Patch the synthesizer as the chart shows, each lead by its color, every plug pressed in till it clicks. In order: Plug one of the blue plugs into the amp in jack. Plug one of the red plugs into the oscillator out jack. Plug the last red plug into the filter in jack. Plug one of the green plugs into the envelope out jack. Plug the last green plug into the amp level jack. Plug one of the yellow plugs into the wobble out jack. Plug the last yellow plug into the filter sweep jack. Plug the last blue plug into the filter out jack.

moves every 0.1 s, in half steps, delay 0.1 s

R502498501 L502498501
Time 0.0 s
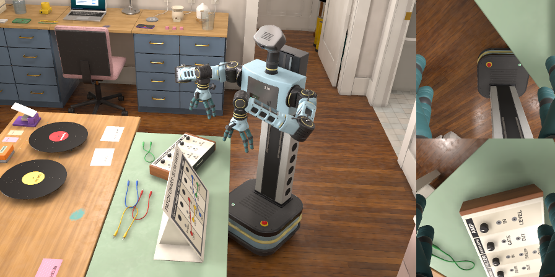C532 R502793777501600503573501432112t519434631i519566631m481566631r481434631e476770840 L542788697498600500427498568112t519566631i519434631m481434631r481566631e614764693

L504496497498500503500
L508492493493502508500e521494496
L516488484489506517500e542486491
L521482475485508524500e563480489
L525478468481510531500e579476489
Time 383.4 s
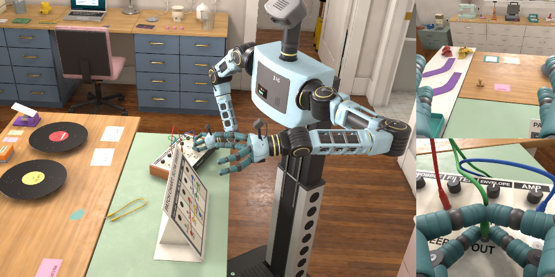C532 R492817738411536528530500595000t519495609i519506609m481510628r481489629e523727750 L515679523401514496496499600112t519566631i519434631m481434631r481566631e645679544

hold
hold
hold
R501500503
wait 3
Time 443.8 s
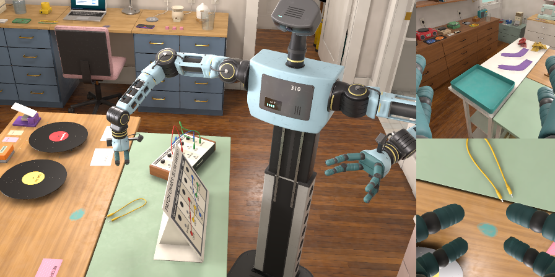C532 R421778639503600502521502402029t519478609i519523609m481523609r481477609e468689690 L598679494417514445445499583112t519566631i519434631m481434631r481566631e697679579

R479520479500470500500t500501500i500499500m500499500r500501500
R473522478500464500500t500503498i500495497m500495497r500505497
R470524476499460502500t500502500i500497500m500497500r500503500
R470524476499460502500t500504498i500494497m500494497r500505497
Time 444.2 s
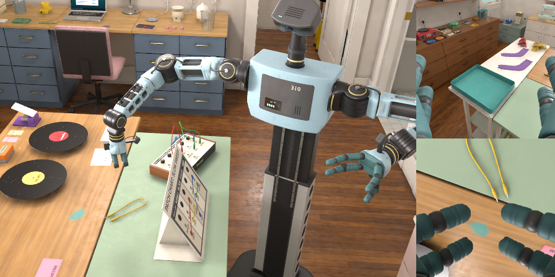C532 R418781636503600503536501407021t519481608i519519608m481518608r481482608e467696686 L598679494417514445445499583112t519566631i519434631m481434631r481566631e697679579

R471524475499460502500t500499501i500501501m500500501r500499501
R471524475499460502500t500500501i500500501r500499501
R471524477499460502500
R475522479501466503500i500500501r500500501
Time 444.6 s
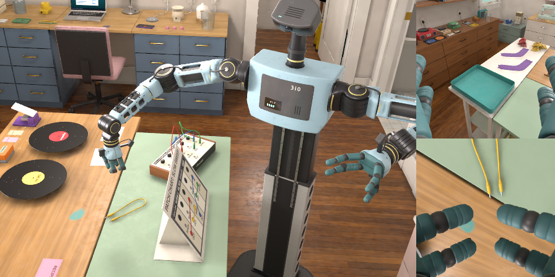C532 R413785632503600502555501416019t519482609i519517608m481517609r481483608e467703679 L598679494417514445445499583112t519566631i519434631m481434631r481566631e697679579

R479518484501472503500
hold
hold
R500500500500496500500
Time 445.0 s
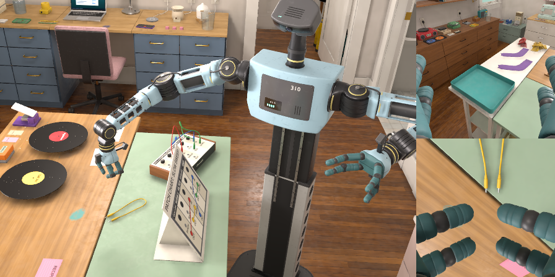C532 R410787629502600503566501425018t519483609i519517609m481517609r481483609e468706674 L598679493417514445445499583112t519566631i519434631m481434631r481566631e697679579

hold
hold
hold
R500500500 L502500501
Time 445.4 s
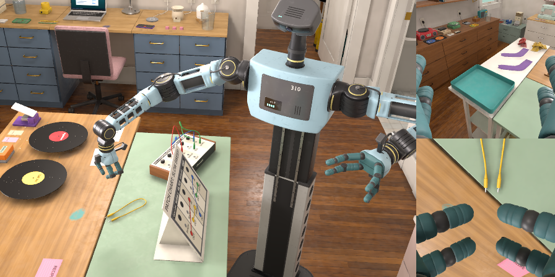C532 R410788629502600503567501426018t519483609i519517609m481517609r481483609e468707673 L598679494417514445445499583112t519566631i519434631m481434631r481566631e697679579

R502506501e499506497 L502506501e499508497
R501518503e499518497 L503518502e499518497
R501532503e500534500 L503532504e499534497
R501548503e500550500 L503548504e498550499
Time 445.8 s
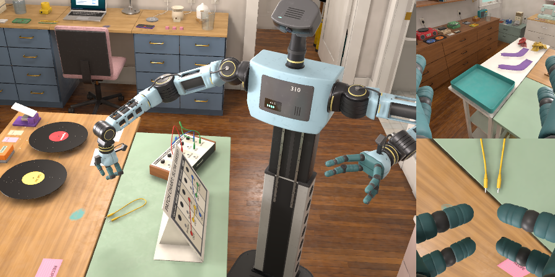C532 R410790629502600503567501426018t519483609i519517609m481517609r481483609e468709673 L598681494417514445445499583112t519566631i519434631m481434631r481566631e697681579

R502562501e502562497 L501564503e499560497
R502572501e502568492 L502574501e499564497
R502570501e501568494 L502572501e499562497
R502566501e502566497 L503566502e498562499
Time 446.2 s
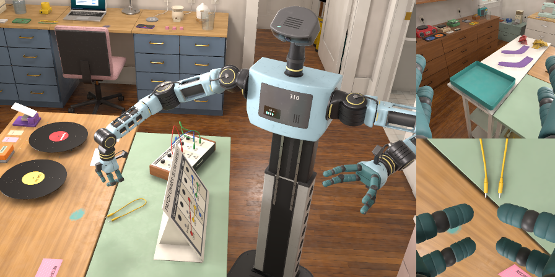C532 R409800629502600503567501426018t519483609i519517609m481517609r481483609e468718672 L598691494417514445445499583112t519566631i519434631m481434631r481566631e697690579

R502564501e501564498 L503564502e498564499
R503562502e500564500 L503562502e499566497
R501560503e500564500 L503560502e499564497
R502562501e500564500 L502562501e499564497
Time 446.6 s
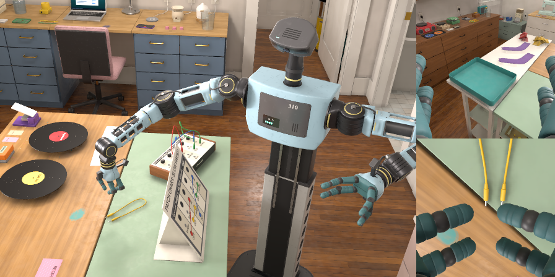C532 R410811629502600503567501426018t519483609i519517609m481517609r481483609e468728673 L598702494417514445445499583112t519566631i519434631m481434631r481566631e698700579

R502564501e501566498 L502564501e499564497
R502564501e501566498 L502564501e499566497
R502562501e501566498 L503564504e499566497
R501560503e500564500 L503560504e498564499
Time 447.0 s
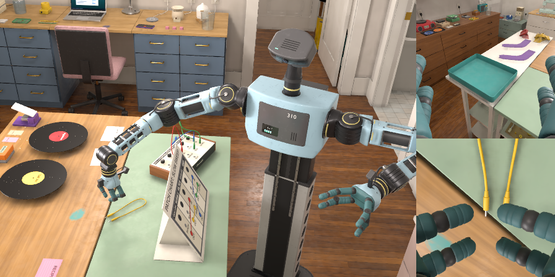C532 R410820629502600503567501426018t519483609i519517609m481517609r481483609e468738672 L598711493417514445445499583112t519566631i519434631m481434631r481566631e697709579

R502554501e498560503 L503554504e499564497
R502542501e499550506 L502542501e499556497
R502526501 L502526501
hold
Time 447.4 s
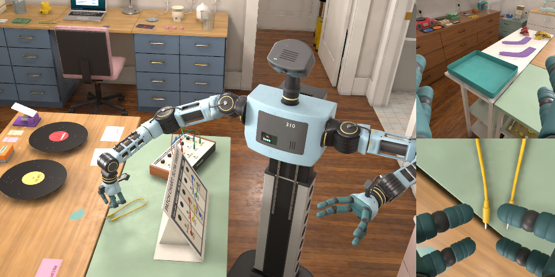C532 R409827629502600503567501426018t519483609i519517609m481517609r481483609e467746673 L598718494417514445445499583112t519566631i519434631m481434631r481566631e697718579

hold
hold
hold
R502506501
R502512501t500502499i500497499m500497499r500503499
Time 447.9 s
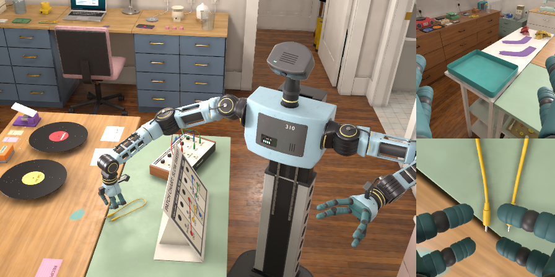C532 R410828629502600503567501426018t519483609i519517609m481517609r481483609e467747673 L598719494417514445445499583112t519566631i519434631m481434631r481566631e697719579

R502524501t500501500i500499500m500499500r500501500
R502532501500498500500
R502538501
R503540499
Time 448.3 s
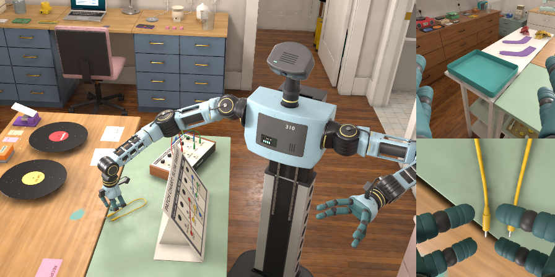C532 R410832629502600503567501426016t519484609i519516609m481516609r481484609e468749671 L598719494417514445445499583112t519566631i519434631m481434631r481566631e697719579

R502542501501498503500
R504540500
R502536501
R502528501
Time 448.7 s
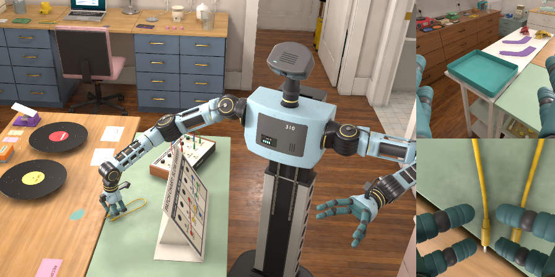C532 R410838629501600503568501427016t519484609i519516609m481516609r481484609e469752668 L598719494417514445445499583112t519566631i519434631m481434631r481566631e697719579

R502518501
hold
hold
hold
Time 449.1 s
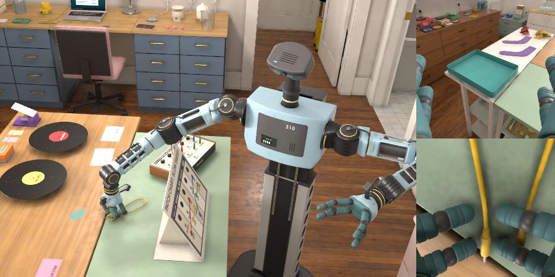C532 R410840629501600503568502427016t519484609i519516609m481516609r481484609e470753666 L598719494417514445445499583112t519566631i519434631m481434631r481566631e697719579

hold
Rt500505500i500495500m500495500r500505500
hold
Rt500505500m500495500r500505500
Rt500505500i500495500m500495500r500505500
Rt500505500m500495500r500505500
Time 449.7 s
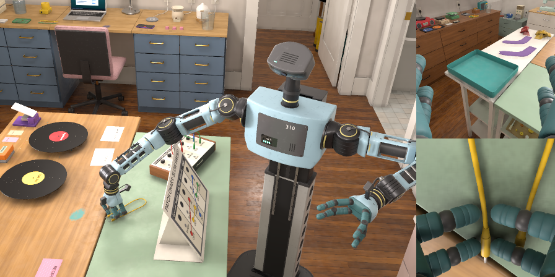C532 R410841629501600503568502427006t519489609i519511609m481511609r481489609e470753666 L598719494417514445445499583112t519566631i519434631m481434631r481566631e697719579

Rt500505500i500495500m500501500r500499500
Rt500505500i500495500
Rt500505500i500495500
Rt500503497i500494496m500493496r500507496
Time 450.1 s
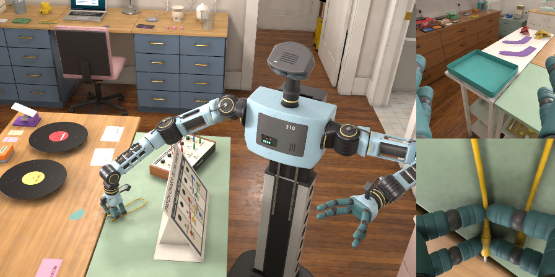C532 R410840629501600503568502427000t519493610i519509610m481512609r481489609e470753666 L598719494417514445445499583112t519566631i519434631m481434631r481566631e697719579

R502504501t500507493i500489490m500487492r500513492
Rt500509491i500486487m500486490r500514490
Rt500507494i500489492m500491494r500509494
R502500501t500504497i500493495m500493496r500507496
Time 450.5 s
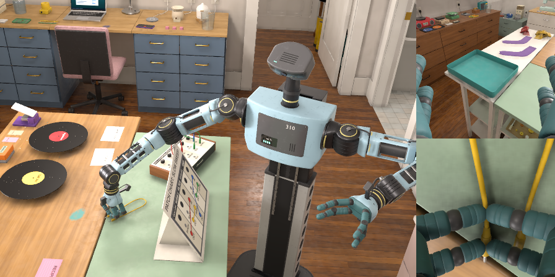C532 R410840629501600503568502427000t519495608i519506608m481508607r481492607e470753666 L598719494417514445445499583112t519566631i519434631m481434631r481566631e697719579

R502494501
R502488501t500502499i500496498m500496499r500504499
R501482503i500497498m500497499r500503499
R501476503
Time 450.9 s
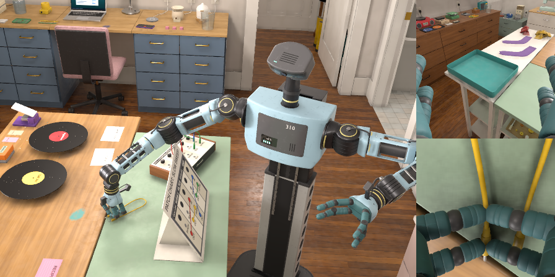C532 R410840628501600503568502427000t519494608i519507608m481508608r481492608e469753667 L598719494417514445445499583112t519566631i519434631m481434631r481566631e697719579

R501474503
R503474502t500503498i500495497m500496497r500504497
R502474501r500505497
R502480501t500504497i500494496m500495496
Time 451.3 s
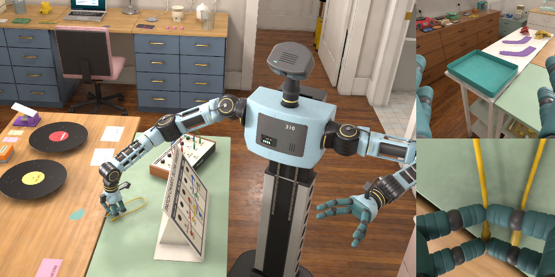C532 R410836629501600503568502427000t519494609i519507609m481508608r481492608e469751670 L598719494417514445445499583112t519566631i519434631m481434631r481566631e697719579

R502486501m500494496r500506496
Rt500505497i500493495
Rm500493495r500507495
Rt500505496i500492494m500492494r500508494
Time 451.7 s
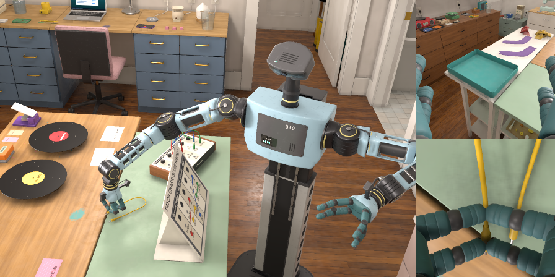C532 R410834629501600503568502427000t519494609i519507609m481508608r481492608e468750670 L598719494417514445445499583112t519566631i519434631m481434631r481566631e697719579

Rt500506496i500491494
Ri500491493m500491493r500509493
Rt500506495i500490493m500490493
R500498504500504500500t500507495i500490492m500490492r500510492
R497498510499508497500i500489492m500489492r500511492
R495496518499518497500t500507494i500489491m500489491r500511491
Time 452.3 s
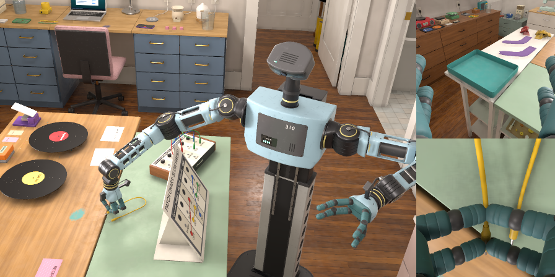C532 R410834629501600503567502426000t519495608i519507608m481508608r481492608e468750670 L598719494417514445445499583112t519566631i519434631m481434631r481566631e697719579

R491494525498528499500t500508494i500488491m500488491r500512491
R490492531500536500500i500488490m500487490r500512490
R488490534500540500500t500508493i500487489m500487489r500513489
R490490535500540500500t500509493
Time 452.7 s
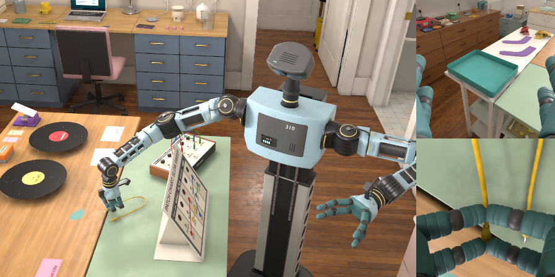C532 R408833633502600502554501416000t519495608i519506608m481508609r481492608e468749672 L598719494417514445445499583112t519566631i519434631m481434631r481566631e697719579

R490490538500542500500m500486488
R492490539500542500500i500486488r500514488
R493490537500542500500
R495490538500542500500
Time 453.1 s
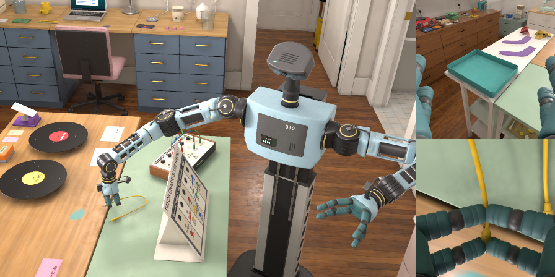C532 R406832639503600502534501406000t519495608i519506608m481508609r481493608e468748675 L598719494417514445445499583112t519566631i519434631m481434631r481566631e697719579

R497490539500542500500
R498492540500542500500
R500490541500542500500
R502490542500542500500
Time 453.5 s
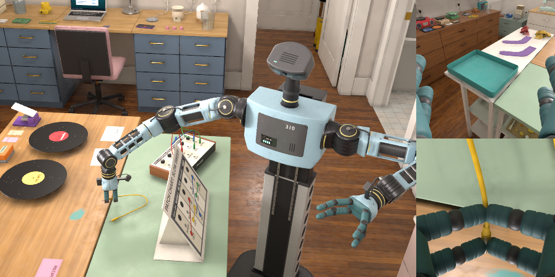C532 R406831644503600501513501401000t519495608i519506608m481508609r481493608e468746679 L598719494417514445445499583112t519566631i519434631m481434631r481566631e697719579

R505488544501540498500
R508490543501540498500
R511490543501542498500
R511488543500542500500
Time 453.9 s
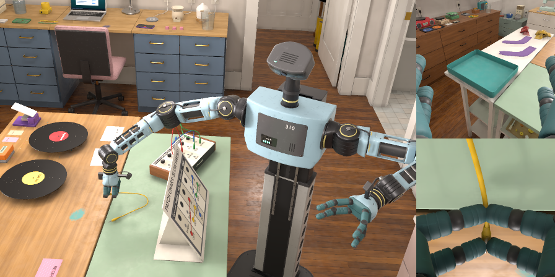C532 R406829651504600501491501400000t519495608i519506608m481508609r481493608e468742684 L598719494417514445445499583112t519566631i519434631m481434631r481566631e697719579

R513488542500542500500
R515488543500542500500 L503500502
R520488543500542500500
R520488543500542500500
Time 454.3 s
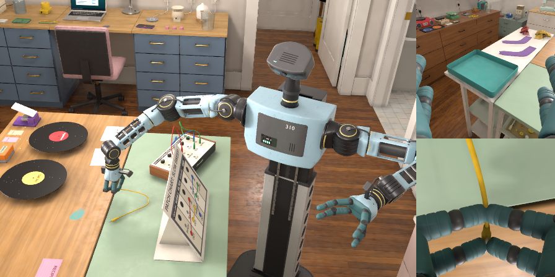C532 R408828657504600500469501405000t519495608i519506608m481508609r481493608e469736689 L598719494417514445445499583112t519566631i519434631m481434631r481566631e697719579

R520486543500542500500m500485487
R521486541501542498500t500509493
R523486540501542498500
R525486541501542498500
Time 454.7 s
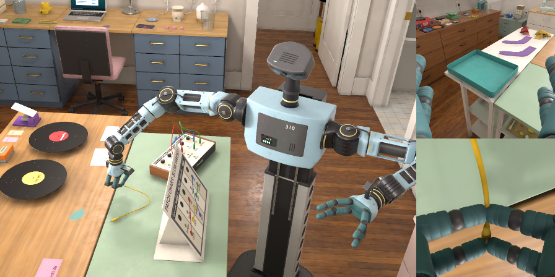C532 R411826664504600499449501414000t519495608i519506608m481508609r481493608e468728692 L598719494417514445445499583112t519566631i519434631m481434631r481566631e697719579

R528486541500542500500
R528486541500542500500m500488490r500511491
R531486540498542499500
R532486538498542499500
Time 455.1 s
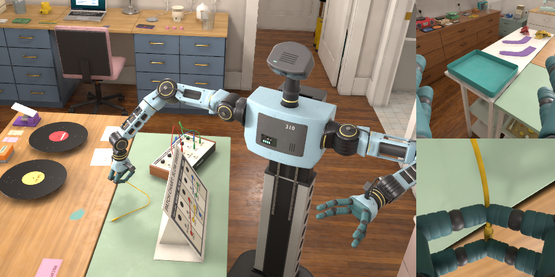C532 R416824670503600498429501429000t519495608i519506608m481505607r481495606e469719692 L598719494417514445445499583112t519566631i519434631m481434631r481566631e697719579

R532486536498542499500
R532486536501540498500
R535486536501542498500
R538488535501542498500
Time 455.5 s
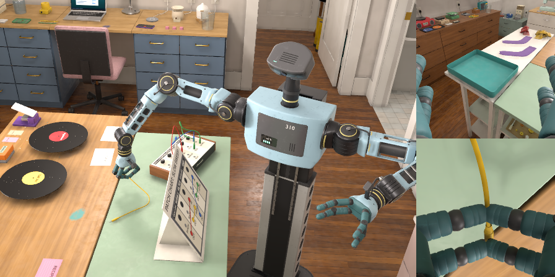C532 R421822676503600498415501447000t519495608i519506608m481505607r481495606e470711692 L598719494417514445445499583112t519566631i519434631m481434631r481566631e697719579

R541488534500542500500
R541488534500542500500
R543486533500542500500
R544488531501542498500
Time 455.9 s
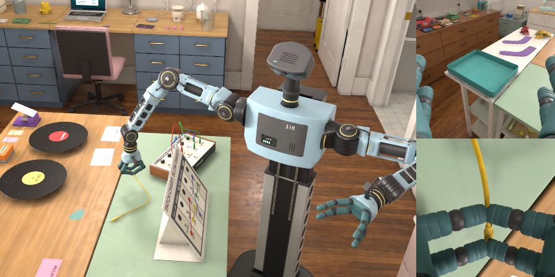C532 R426821680502600497407501464000t519495608i519506608m481505607r481495606e471705692 L598719494417514445445499583112t519566631i519434631m481434631r481566631e697719579

R545488530501542498500
R547490526501542498500
R548492524500540500500
R550492525500542500500
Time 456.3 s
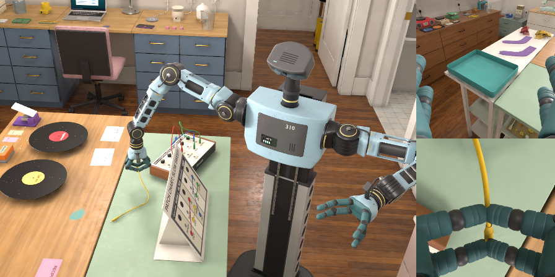C532 R433819684502600497401501485000t519495608i519506608m481505607r481495606e473699692 L598719494417514445445499583112t519566631i519434631m481434631r481566631e697719579

R551494524500542500500e514474508
R549496523500542500500
R550496521501542498500
R551498519499542497500e512482507
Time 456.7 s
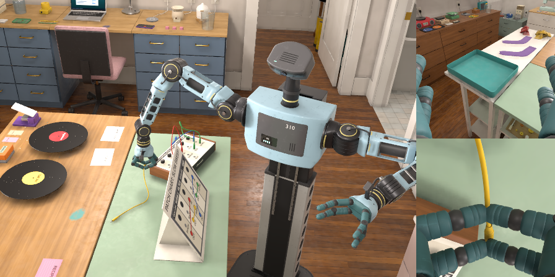C532 R440819687501600497400501508000t519495608i519506608m481505607r481495606e475695692 L598719494417514445445499583112t519566631i519434631m481434631r481566631e697718579

R552500517499542497500
R550502516500542500500e512486507
R550502516500542500500
R545502514500538500500
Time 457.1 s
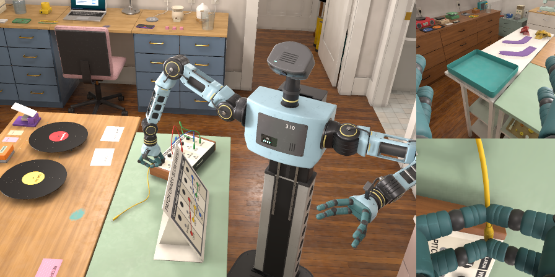C532 R448819690501600497404502530000t519495608i519506608m481505607r481495606e477693693 L598719494417514445445499583112t519566631i519434631m481434631r481566631e697719579

R540500511500532500500
R529502509501522498500
hold
R508500502500506500500
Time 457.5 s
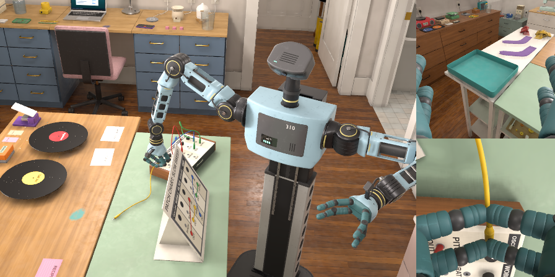C532 R453819691500600497410502543000t519495608i519506608m481505607r481495606e477691693 L598719494417514445445499583112t519566631i519434631m481434631r481566631e697719579

hold
hold
hold
hold
R503500504504502497500
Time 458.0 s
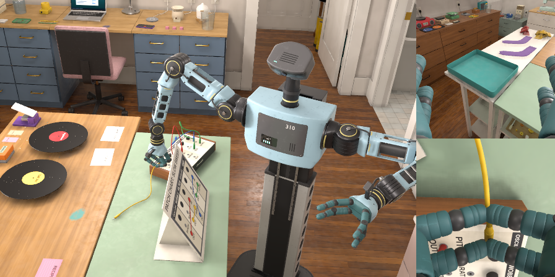C532 R453819691500600497410502544000t519495608i519506608m481505607r481495606e477691692 L598719494417514445445499583112t519566631i519434631m481434631r481566631e697719579

R503502504507502495500
R504506505514504492500
R507508504519504490500
R510510506523504488500
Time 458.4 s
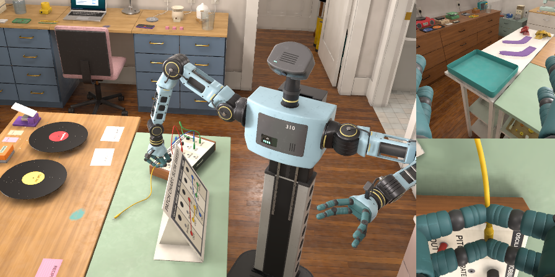C532 R454820692503600502411502545000t519495608i519506608m481505607r481495606e475692688 L598719494417514445445499583112t519566631i519434631m481434631r481566631e697719579

R510510506525504489500
R510510508526506487500
R510510508526506487500
R510510508526506487500
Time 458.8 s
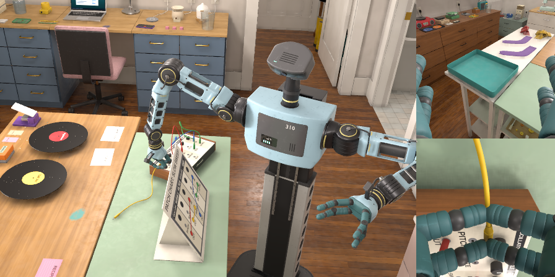C532 R455821693510598515412502548000t519495608i519506608m481505607r481495606e471694679 L598719494418514445445499583112t519566631i519434631m481434631r481566631e697719579

R510510508525504489500
R508508507522504489500
R506506506518504492500
R504504505
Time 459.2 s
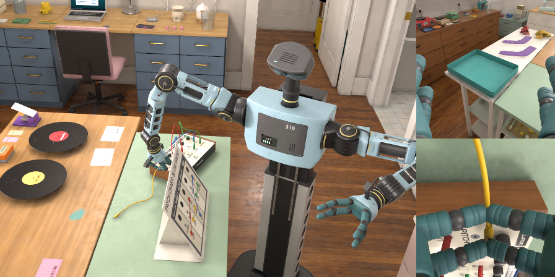C532 R456823694517595527414501550000t519495608i519506608m481505607r481495606e468697673 L598719494417514445445499583112t519566631i519434631m481434631r481566631e697719579

hold
hold
hold
hold
